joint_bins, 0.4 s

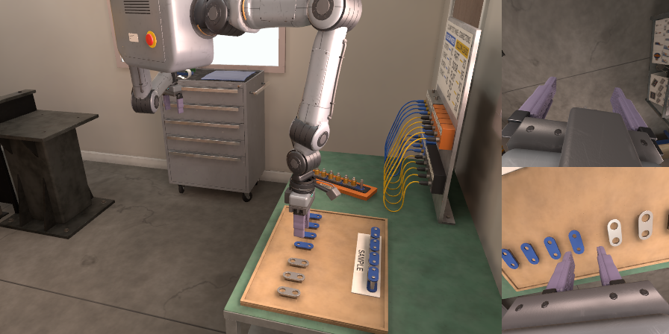R joints -9 99 -91 109 10 -10 -23, -5 -550 930, 0 0 -100, -93 -36 0, 39. L joints 2 5 35 103 10 -107 -44, 361 500 1008, 0 0 -100, 0 -100 0, 94. Torso joints 634. Base. Camera -777 -1092 1539, 66 63 -41, 68 -73 -2

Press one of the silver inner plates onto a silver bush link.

115 105 112 89 156 145 118 106 128 128 128 128 128 128 128 255 128 128 128 128
